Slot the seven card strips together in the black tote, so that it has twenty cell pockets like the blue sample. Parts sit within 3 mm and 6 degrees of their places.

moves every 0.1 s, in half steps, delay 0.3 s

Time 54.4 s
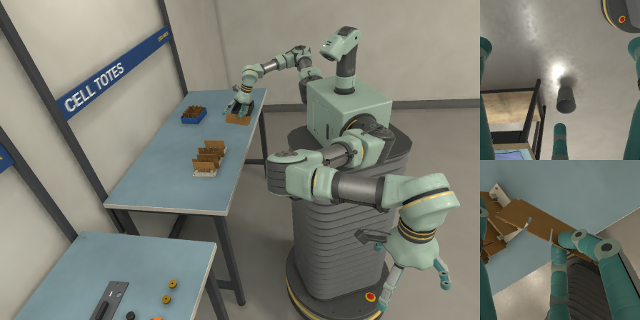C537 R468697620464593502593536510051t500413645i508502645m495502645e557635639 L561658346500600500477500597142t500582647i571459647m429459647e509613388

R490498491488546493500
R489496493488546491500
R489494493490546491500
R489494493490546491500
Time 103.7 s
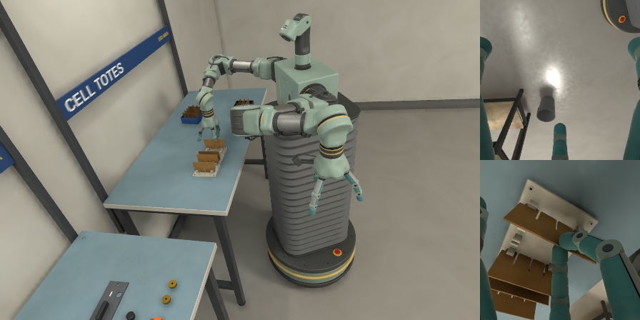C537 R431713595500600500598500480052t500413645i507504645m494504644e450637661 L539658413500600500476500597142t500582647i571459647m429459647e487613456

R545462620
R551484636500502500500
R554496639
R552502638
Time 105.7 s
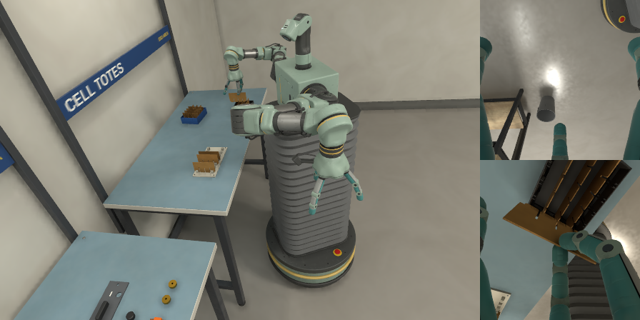C537 R467695693500600500597500476052t500413645i507504645m494504644e535650706 L539658414500600500476500597142t500582647i571459647m429459647e486613456

R509524519
hold
hold
hold
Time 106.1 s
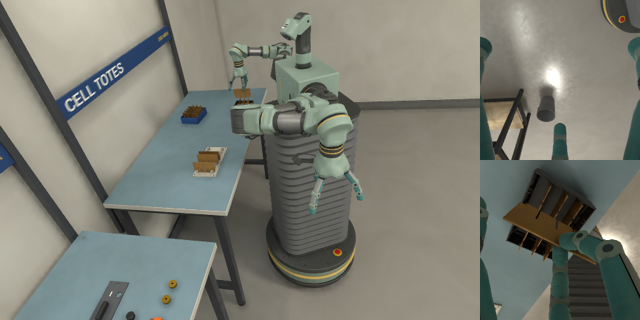C537 R473698708501600501597500476052t500413645i507504645m494504644e543650705 L540658414500600500476500597142t500582647i571459647m429459647e486613456

hold
hold
hold
R503496497
hold
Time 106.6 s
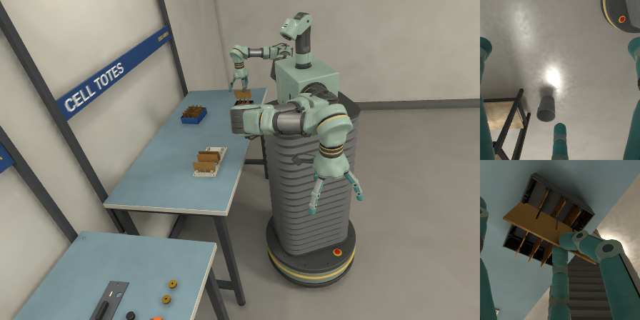C537 R474700709501600501597500476052t500413645i507504645m494504644e543651705 L539658414500600500476500597142t500582647i571459647m429459647e486613456

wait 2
R502500499501500502500
R502504499501500504500
R502508499502500507500
R502512499
R502520501
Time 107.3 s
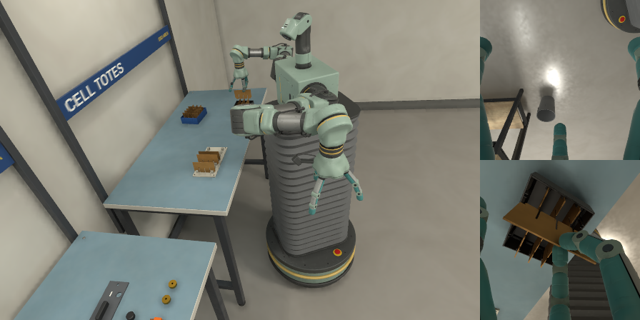C537 R474700709500600501597500476052t500413645i507504645m494504644e543651705 L539658414500600500476500597142t500582647i571459647m429459647e486613456

R502526499
R504532499
R504530501e503520497
R504520501
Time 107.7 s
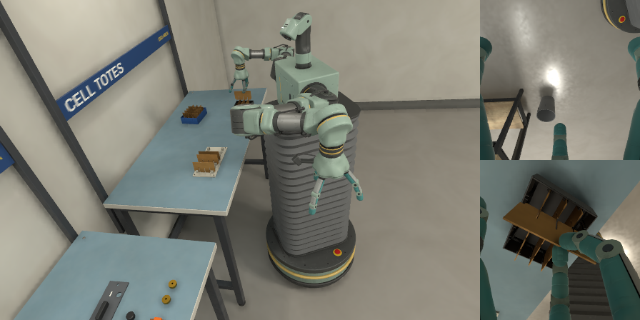C537 R474703709498600502597503476052t500413645i507504645m494504644e545653704 L539658414500600500476500597142t500582647i571459647m429459647e486613456

R502510501
hold
hold
hold
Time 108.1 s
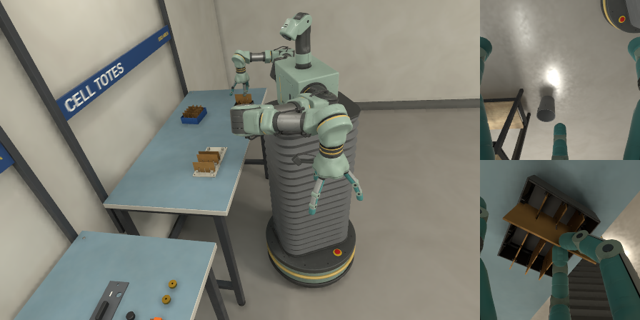C537 R474708709498600502597503476052t500413645i507504645m494504644e546655704 L539658414500600500476500597142t500582647i571459647m429459647e486613456

R501504498
R501512498
R500524500
R502532501
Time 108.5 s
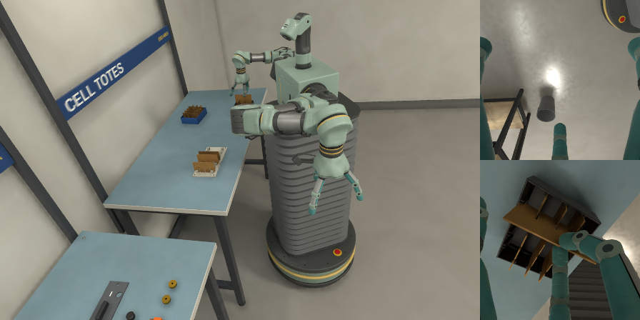C537 R474708709498600502597503476052t500413645i507504645m494504644e545656704 L539658414500600500476500597142t500582647i571459647m429459647e486613456

R502538499
R502536499
R502526499
hold
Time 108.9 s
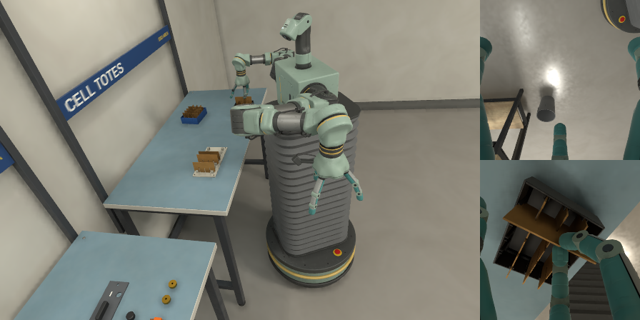C537 R473713709498600502597503476052t500413645i507504645m494504644e545657704 L539658414500600500476500597142t500582647i571459647m429459647e486613456

hold
hold
hold
Ri504503500m495503500
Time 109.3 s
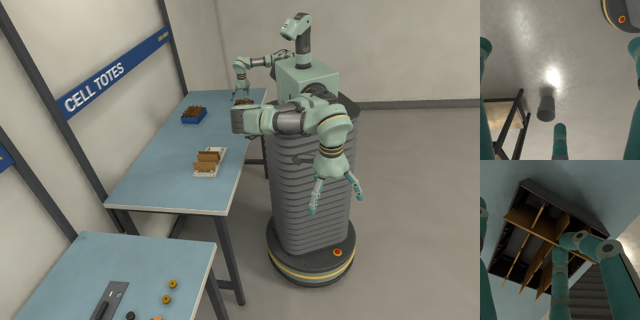C537 R473717709498600502597503476052t500413645i507504645m494504644e545659703 L539658414500600500476500597142t500582647i571459647m429459647e486613456

hold
Ri504502500
Ri505502500m495503501
Ri503501501m497502502
Ri501501502m499501502
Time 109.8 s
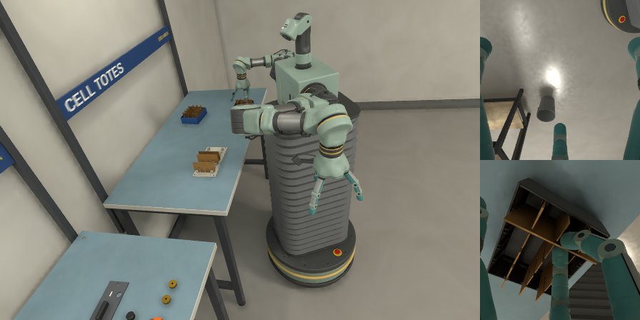C537 R474717709498600502597503476055t500413645i509505644m491505644e545659703 L539658414500600500476500597142t500582647i571459647m429459647e486613456

hold
Rm501499501
Ri499499500m501499500
hold
hold
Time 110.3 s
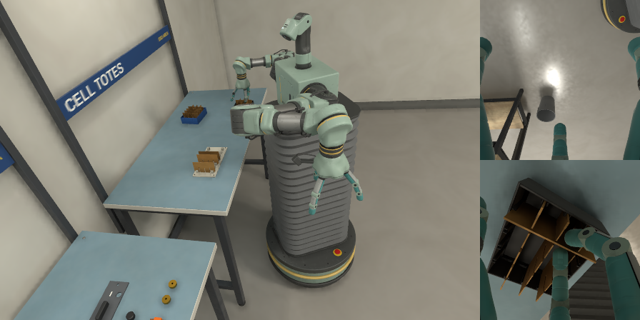C537 R474717709498600502597503476061t500413645i512507646m488508647e546659703 L539658414500600500476500597142t500582647i571459647m429459647e486613456

R502472499e498496501
R498448493
R488434461
R475436423
R464454389e445488510
R458472371
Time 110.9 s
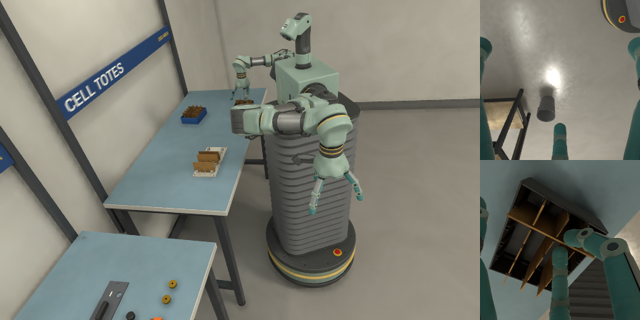C537 R473714709497600502597503476060t500413645i512507646m488507647e545658703 L539658414500600500476500597142t500582647i571459647m429459647e486613456

R456488362498498499500
R459496361e406494504
R459500361
R457498360498500499500
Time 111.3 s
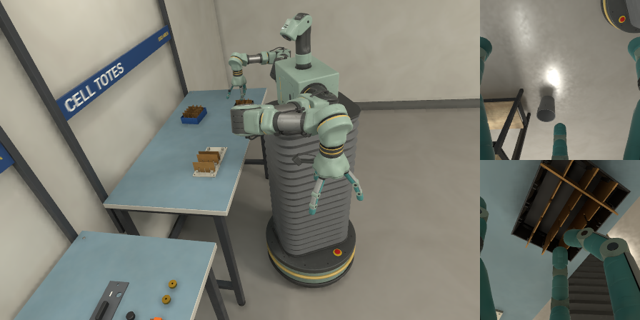C537 R468706694497600503597503476060t500413645i512507646m488507647e538655705 L539658414500600500476500597142t500582647i571459647m429459647e486613456

R457496360e364434490
R457496360
R455498358
R453498359496500499500
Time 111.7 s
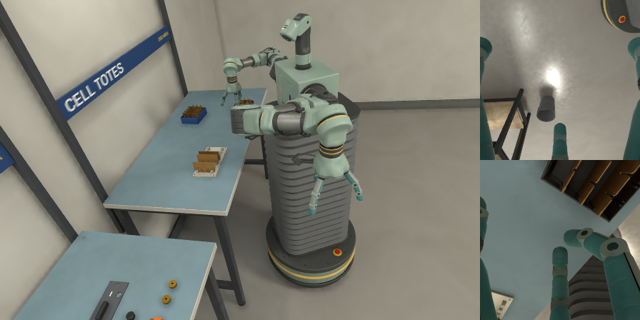C537 R460706670498600502597503477060t500413645i512507646m488507647e522653706 L539658414500600500476500597142t500582647i571459647m429459647e486613456

R453498359
R455500358
R456500356e349448399
R454500353498498499500
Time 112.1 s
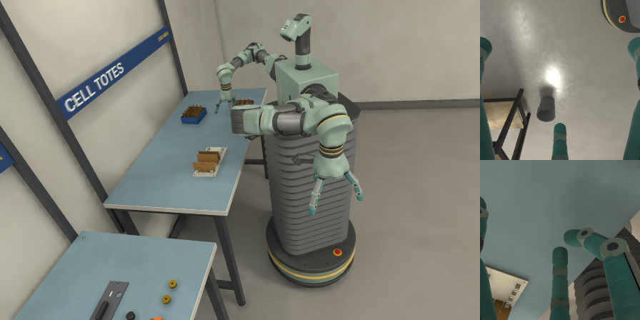C537 R452706647498600503597502477060t500413645i512507646m488507647e497639701 L539658414500600500476500597142t500582647i571459647m429459647e486613456

R456500356
R456500356496498499500
R459498361496500499500e401490374
R459498361
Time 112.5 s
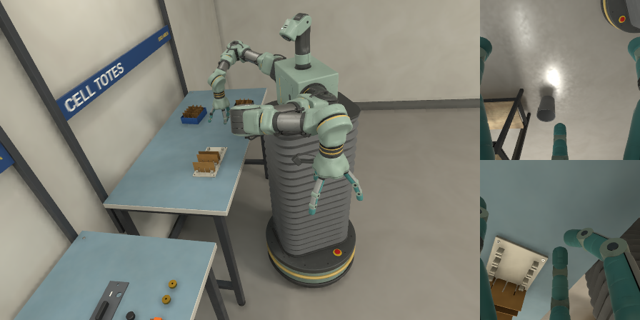C537 R444706624499600502597502477060t500413645i512507646m488507647e471630685 L539658413500600500476500597142t500582647i571459647m429459647e486613456

R457498360498500499500
R455500358
R455506366
R462514380498500499500
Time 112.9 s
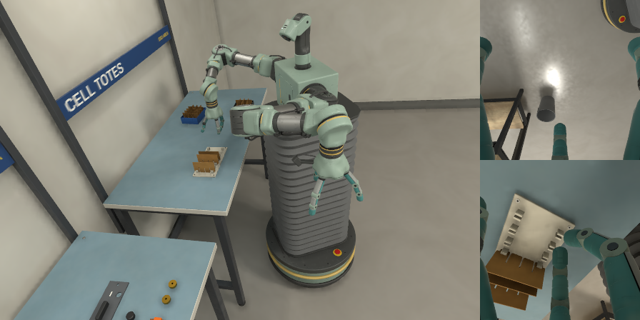C537 R436706600500600501597500478060t500413645i512507646m488507647e453627665 L539659413500600500476500597142t500582647i571459647m429459647e487613456

R473524416
R486528451
R495522480
hold
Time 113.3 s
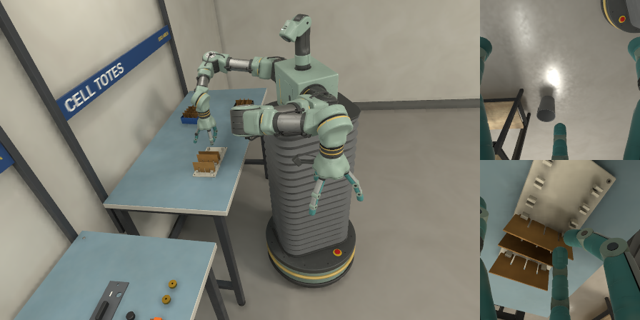C537 R429708577501600501597500478060t500413645i512507646m488507647e443629643 L539658413500600500476500597142t500582647i571459647m429459647e487613456

hold
hold
hold
hold
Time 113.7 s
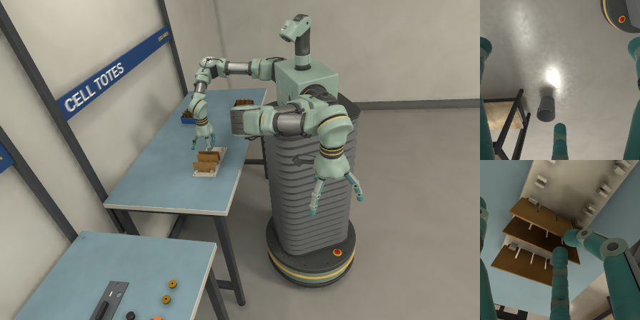C537 R427712570501600501597499478060t500413645i512507646m488507647e441632636 L540658413500600500476500597142t500582647i571459647m429459647e487613456

hold
R501498504
hold
R501498504
hold
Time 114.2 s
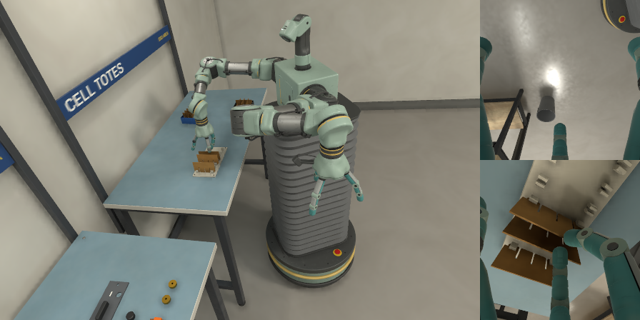C537 R427712570500600500597500478060t500413645i512507646m488507647e441632636 L539658413500600500476500597142t500582647i571459647m429459647e487613456

hold
R501508504500498500500
R503518505
R502524507
R504522507500498500500
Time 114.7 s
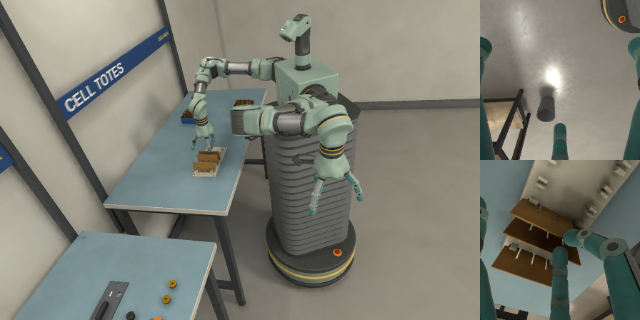C537 R427712570500600500597500478060t500413645i512507646m488507647e441632636 L540658413500600500476500597142t500582647i571459647m429459647e487613456

hold
hold
hold
R501498502
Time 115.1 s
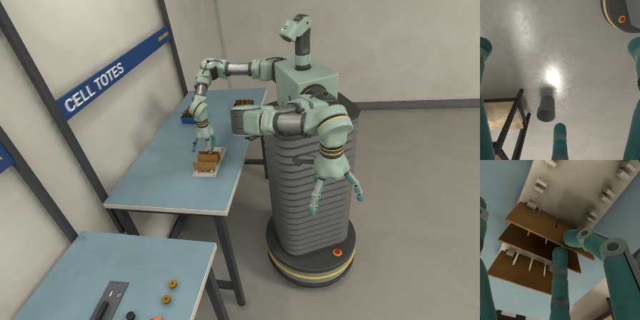C537 R427715571501600501598500479060t500413645i512507646m488507647e440634637 L539658413500600500476500597142t500582647i571459647m429459647e487613456

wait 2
Ri492495496m508495496
hold
Ri492496496m508495496
Ri492497496m508496496
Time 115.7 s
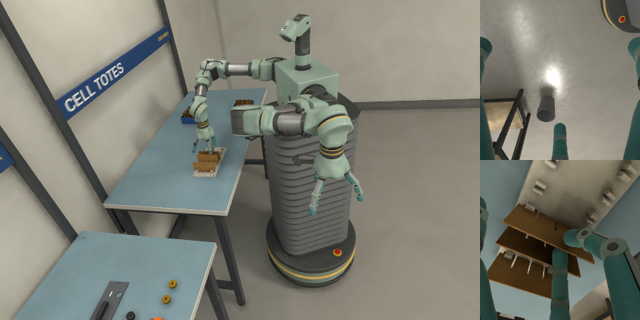C537 R427716571501600501598500479060t500413645i512507646m488507647e440635637 L540658413500600500476500597142t500582647i571459647m429459647e487613456

Ri491498496m509497496
Ri490499496m510498495
Ri489500495m511499494
Ri488501494m512500494
Ri487501494m513501494
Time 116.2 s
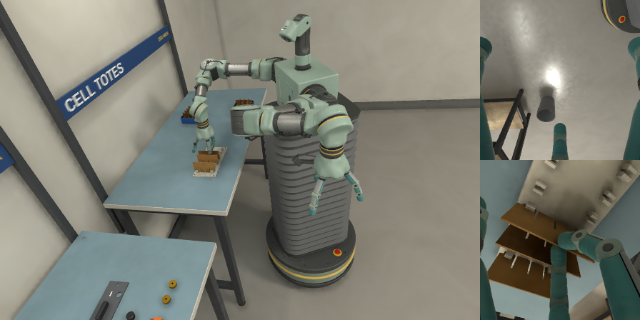C537 R427716571501600501598500479051t500413645i507502644m493502644e440635637 L540658413500600500476500597142t500582647i571459647m429459647e487613456

hold
hold
R501474502
R501446502
R501410502
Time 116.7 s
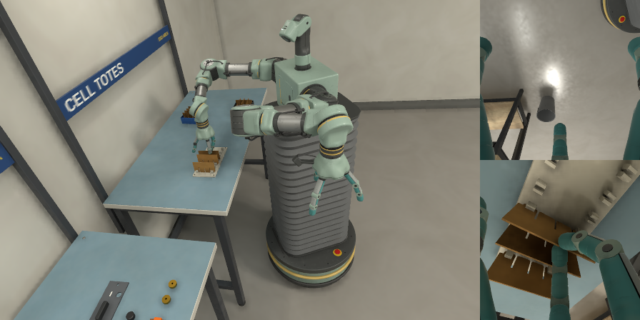C537 R427716571501600501598500479051t500413645i506503644m494504644e440635637 L540658413500600500476500597142t500582647i571459647m429459647e487613456

R504392509
R514402541
R528428580e533450577
R540460612500502500500
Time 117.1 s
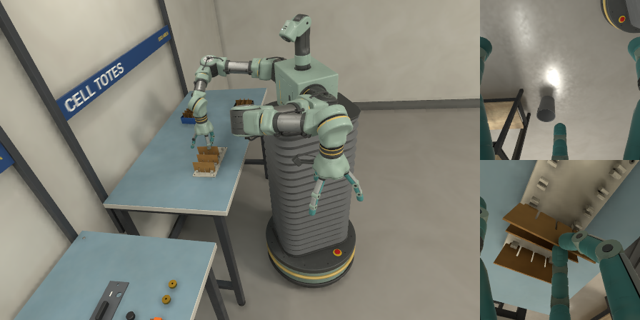C537 R426707571500600500598500479052t500413645i506504644m494504645e441630638 L539658413500600500476500597142t500582647i571459647m429459647e487613456

R546482628
R549494633
R551498634
R550498631
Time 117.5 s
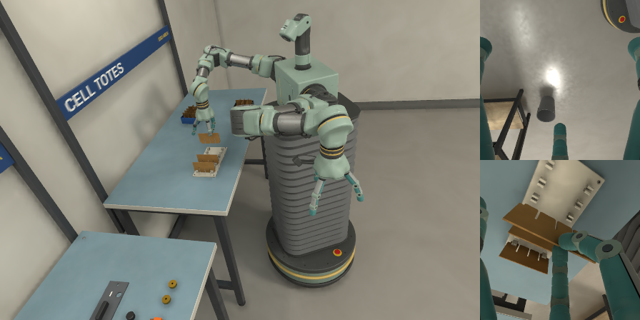C537 R431696584500600500598500479052t500413645i506504644m494504645e446621649 L540658413500600500476500597142t500582647i571459647m429459647e487613456

R549498633502502499500
R550498638
R550498640
R548498639
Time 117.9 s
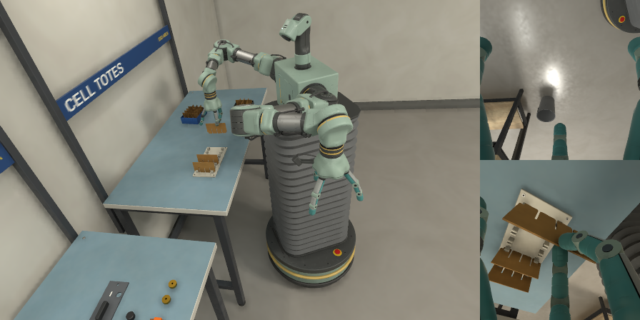C537 R439695606500600500598500478052t500413645i506504644m494504645e458622670 L539658413500600500476500597142t500582647i571459647m429459647e487613456

R547498635
R547498635
R547498635
R549498633502502499500
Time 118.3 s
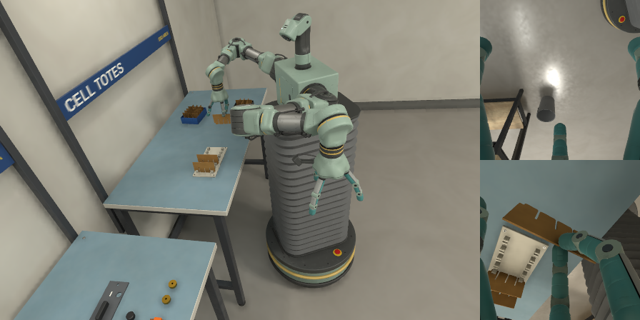C537 R446695629500600501597500478051t500413645i506504644m494504645e477627689 L540658413500600500476500597142t500582647i571459647m429459647e487613456

R550500631
R550500629e617582525
R550498631
R548498631
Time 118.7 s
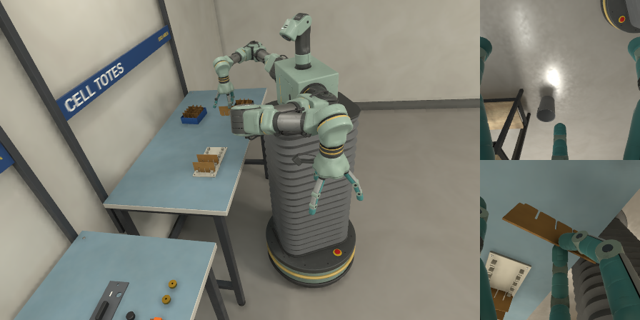C537 R454695652500600501597500477051t500413645i506504644m494504645e499639702 L539658414500600500476500597142t500582647i571459647m429459647e486613456

R547498633
R547496633504502499500
R545496632
R544500623
